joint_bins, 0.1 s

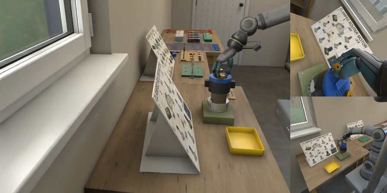R joints -12 -8 -15 120 27 39 -49, 442 42 202, 0 -1 -100, 87 49 -1, 17, tips 14 25 104, 18 54 105, 3 55 105. Torso joints 573. Base. Camera 573 1120 575, 16 -90 -40, -99 -17 -1

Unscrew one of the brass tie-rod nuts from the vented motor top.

131 146 123 109 138 162 86 8 128 128 128 128 128 128 128 128 128 128 128 128 128
